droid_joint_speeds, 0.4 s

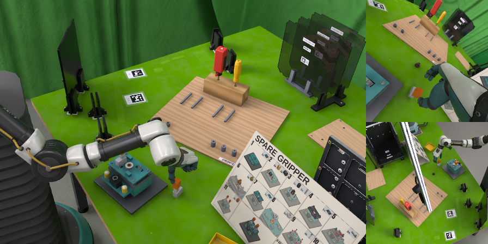R joints 32 26 73 47 -77 -40, 566 -368 105, -1 0 -100, 84 55 -1, 56, tips 15 11 124, 23 82 125, 6 82 125, -10 40 66, -21 39 60. Torso joints 383. Base. Camera 205 -1165 1088, 32 69 -66, 92 -39 3

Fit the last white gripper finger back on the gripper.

[-0.03, -0.01, -0.08, 0.02, 0.07, -0.09, 0.52, 0.003, 0.024, -0.003, 0.000, -0.015, 0.000, 0.000, -0.011, -0.003, 0.000, 0.000, -0.001, -0.001, 0.000, -0.001, 0.000, 0.000, 0.000, 0.000]
